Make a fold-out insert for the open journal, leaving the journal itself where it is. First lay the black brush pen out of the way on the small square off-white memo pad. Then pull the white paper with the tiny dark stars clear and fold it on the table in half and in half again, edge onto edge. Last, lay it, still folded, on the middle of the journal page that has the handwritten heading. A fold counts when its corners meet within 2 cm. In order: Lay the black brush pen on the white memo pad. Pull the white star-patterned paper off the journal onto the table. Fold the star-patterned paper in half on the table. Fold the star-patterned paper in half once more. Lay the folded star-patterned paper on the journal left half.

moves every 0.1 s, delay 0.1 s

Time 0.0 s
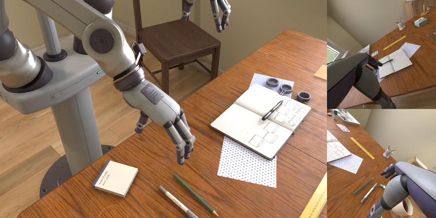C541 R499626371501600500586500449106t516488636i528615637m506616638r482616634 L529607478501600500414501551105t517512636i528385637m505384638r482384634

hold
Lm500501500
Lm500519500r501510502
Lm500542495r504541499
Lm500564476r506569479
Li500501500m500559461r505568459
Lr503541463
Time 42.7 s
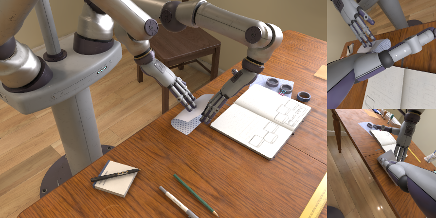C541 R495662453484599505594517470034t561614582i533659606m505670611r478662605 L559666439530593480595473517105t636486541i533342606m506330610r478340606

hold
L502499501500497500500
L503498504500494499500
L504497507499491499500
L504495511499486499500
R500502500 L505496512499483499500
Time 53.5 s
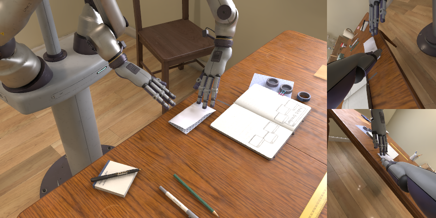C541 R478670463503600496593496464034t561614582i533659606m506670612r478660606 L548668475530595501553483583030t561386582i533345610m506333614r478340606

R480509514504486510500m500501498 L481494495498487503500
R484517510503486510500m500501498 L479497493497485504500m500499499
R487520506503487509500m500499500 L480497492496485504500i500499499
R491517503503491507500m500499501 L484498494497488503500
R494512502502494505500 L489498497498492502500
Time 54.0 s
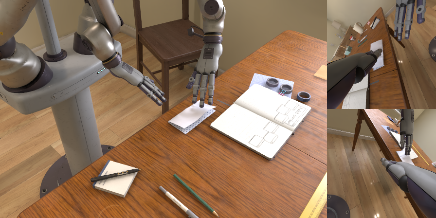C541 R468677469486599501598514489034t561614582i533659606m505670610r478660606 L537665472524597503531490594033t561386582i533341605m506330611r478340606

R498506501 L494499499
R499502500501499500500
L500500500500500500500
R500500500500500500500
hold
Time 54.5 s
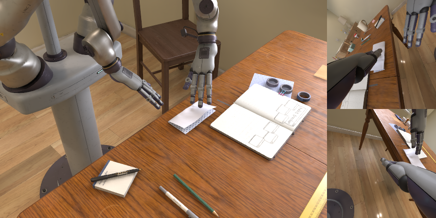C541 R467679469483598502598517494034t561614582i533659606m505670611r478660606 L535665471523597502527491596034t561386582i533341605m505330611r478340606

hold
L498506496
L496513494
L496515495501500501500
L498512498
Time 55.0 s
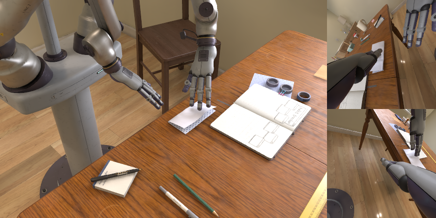C541 R467679469483598501598517494034t561614582i533659606m506670611r478660606 L534669470522597503527491596034t561386582i533341605m506330611r478340606

L499512499
L500512500
L500511500
L500510500
L500507500
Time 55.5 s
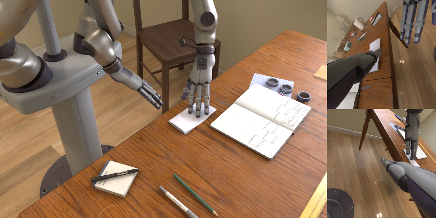C541 R467679469483598501598517494034t561614582i533659606m505670611r478660606 L534675469522598503527491596034t561386582i533341605m505330610r478340606

hold
Li500501502m500503503
Lm500503504
Li500502503m500504504
Lm500504505
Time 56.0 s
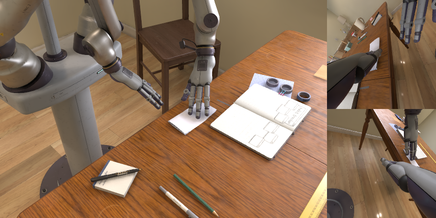C541 R467679469483598501598517494034t561614582i533659606m506670611r478660606 L534676469521598502527493596035t561386582i534340604m506328608r478340606

L500503501502501499500
L502504501502503499500i500502502m500504505
L505505500502507499500
L509504498502512498500
L511503497503516498500i500503503m500505506
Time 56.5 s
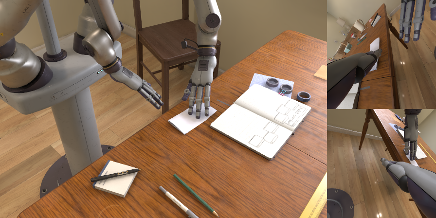C541 R467679469483598501598517494034t561614582i533659606m505670611r478660606 L536676469522598499534493594034t561386582i534340604m506329609r478340606

L511503496503519498500
L511503495503519497500
L511503494503519497500
L510503493503519497500i500503503m500505506
L510503492503519497500
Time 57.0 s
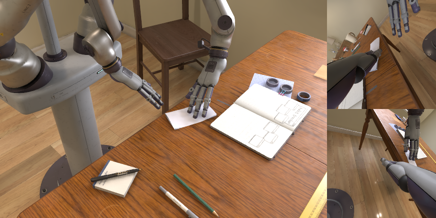C541 R467679469483598501598517494034t561614582i533659606m505670611r478660606 L541675465523597492560492580034t561386582i534341605m506329610r478340606

L509502491503519497500
L508502490503520496500i500502504
L506502489503520496500i500503504
L505503488503519496500i500502503
L505503487502519495500
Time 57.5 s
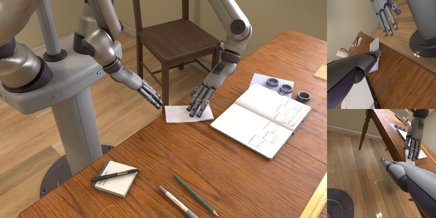C541 R467679469483598501598517494034t561614582i533659606m506670611r478660606 L546674460522596485583490554033t561386582i533342606m505331612r478340606

L504503487502519495500
L503503487502519495500i500502502m500503504
L501503486502520495500
L500503486502520495500m500503503
L499503485502519495500m500502502
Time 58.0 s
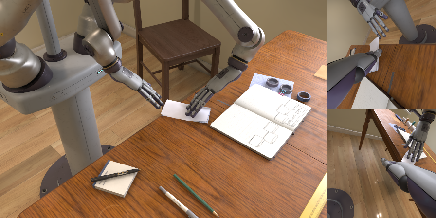C541 R467679469483598501598517494034t561614582i533659606m505670611r478660606 L548674452518596478596487523033t561386582i533342606m506330611r478340606

L499503486502518495500m500503502
L499503487501516495500i500501502m500503503
L499503490501513495500
L499503494501508495500
L500504496500504496500i500502502
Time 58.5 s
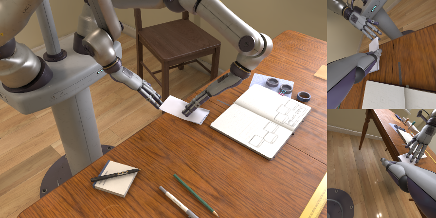C541 R467679469483598501598517494034t561614582i533659606m505670611r478660606 L546673445514596474599484493033t561386582i534341605m505330611r478340606

L501504498
Li499504504
Li500502501
Li500503502
Li500501501
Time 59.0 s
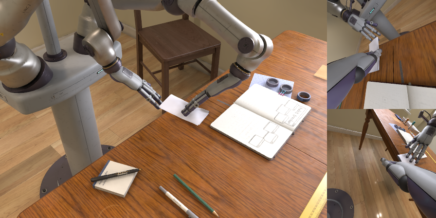C541 R467679469483598501598517494034t561614582i533659606m506670611r478660606 L546673444513596474598484490033t561386582i533342605m506330611r478340606

hold
L502502499i500501502
L502493499
L502485498500501496500
L502483494500504497500i500499500m500499500
L502487490499508497500m500498498
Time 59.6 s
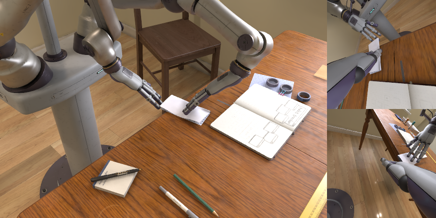C541 R467679469483598501598517494034t561614582i533659606m505670611r478660606 L546669444515595473598481489031t561386582i533343607m506333614r478340606

L501493487498509497500i500499499m500498497
L501500488498508498500i500499499
L501508493499505499500m500498498
L501513497500502499500m500500499
L501514499
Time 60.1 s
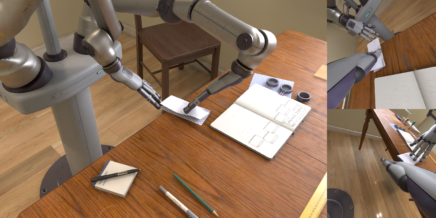C541 R467679469483598501598517494034t561614582i533659606m505670611r478660606 L547668438514594469595478477034t561386582i533341605m506330611r478340606

L500513500
L500507500
L501505500i500501501
L502504499i500502502m500501502
Li500502501
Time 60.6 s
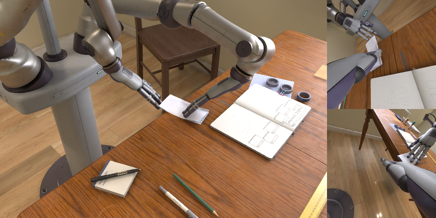C541 R467679469483598501598517494034t561614582i533659606m505670611r478660606 L547672439513594470595479477035t561386582i534340603m505329609r478340606

Li500503503m500502503
hold
hold
R506502506500505500500 Li500503504m500503504
R512504511500509500500 L503504498500500497500
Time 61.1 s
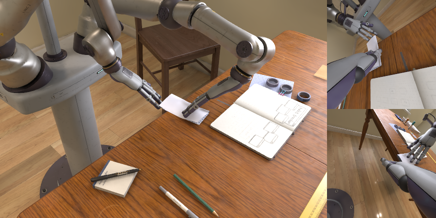C541 R468679470483598502598517491034t561614582i533659606m505670611r478660606 L546672439513594470595480477034t561386582i534340604m506329609r478340606

R516503507500508500500 Lm500504504
R517500500500505500500 Li500503504
R516494495500503500500
R514488493 Li500503504m500503504
R512482493 Lm500503504
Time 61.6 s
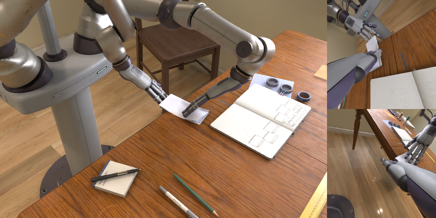C541 R476677470483598503597517482034t561614582i533659606m505670611r478660606 L546672439513595471595480477034t561386582i534341605m505330610r478340606

R509478494
R508477494 Lm500503504
R510478493
R512481492
R514482490
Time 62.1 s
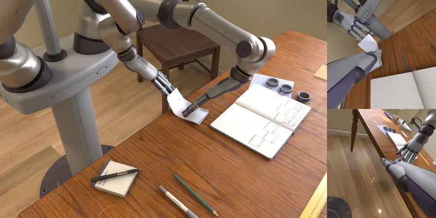C541 R482666467483598503597517482034t561614582i533659606m506670611r478660606 L546672439513595471595480477034t561386582i533341605m505330611r478340606

R516486488
R517490488 Li500503504
R518494488
R517498488
R510500492 Li500502502m500503503
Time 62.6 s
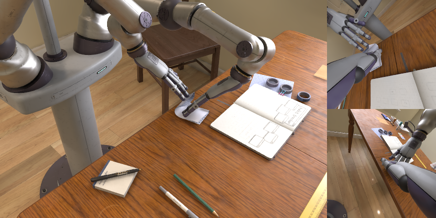C541 R490661461483598503597518482034t561614582i533659606m506670611r478660606 L546672439513595471595480477033t561386582i533341606m505330611r478340606

hold
hold
Li500503503
R499500501
R492501506
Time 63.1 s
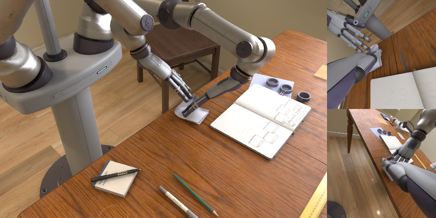C541 R491661460483598503597518482034t561614582i533659606m505670611r478660606 L546672439513595471595480477033t561386582i533341605m506330611r478340606

R484503512
R478507515
R477511515
R479517515
R482521513
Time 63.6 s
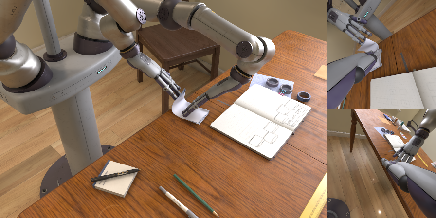C541 R482664466483599503597517482034t561614582i533659606m505670611r478660606 L546672439513595471595480477033t561386582i533341605m505330610r478340606

R487522509
R492519506
R496512503 Lm500503504
hold
hold
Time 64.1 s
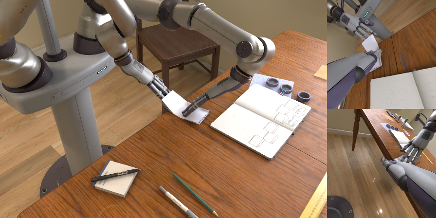C541 R477673470483598503597517482034t561614582i533659606m505670611r478660606 L546672439513595471595480477033t561386582i533341605m505330611r478340606

R500500500
hold
L504504497
L504498497
L504491498
L506484500499496497500
L509481503499491497500i500498499m500499499
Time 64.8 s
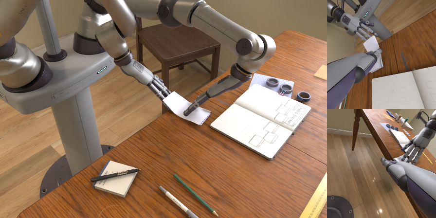C541 R476673470483598503597517482034t561614582i533659606m506670611r478660606 L547669439514594470595478477031t561386582i533344608m505332614r478340606

L514485504499487498500i500498498m500498497
L518491503499485498500i500498498m500498497
L518497502499485498500
L516498502499487498500i500499498m500499499
L511503501500492499500i500500499
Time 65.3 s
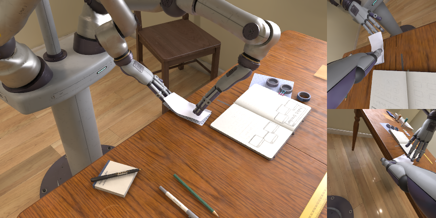C541 R477673470483598503597517482034t561614582i533659606m506670611r478660606 L556663441526593474596474504033t561386582i533341606m506330611r478340606

L506508500500496500500
L502513499
L501513500
L500514500
L500512500
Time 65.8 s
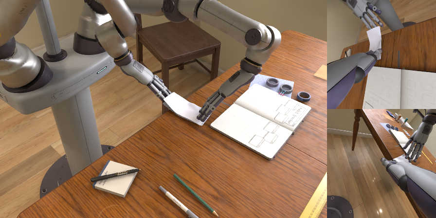C541 R477673470483598503597517482034t561614582i533659606m506670611r478660606 L558670441527593475596474508033t561386582i533342605m505330611r478340606

L500507499
L500505499i500500501
Lm500502502
Li500501502m500502503
Lm500503503
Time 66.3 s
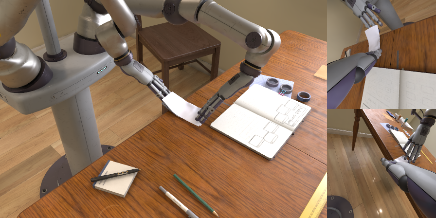C541 R476673470483598503597517482034t561614582i533659606m505670611r478660606 L557671441525593475597476508035t561386582i534340604m506328609r478340606

L502503499m500503504
Li500502502
Lm500503504
Lm500504504
Li500502503
R501499499 Lm500504504
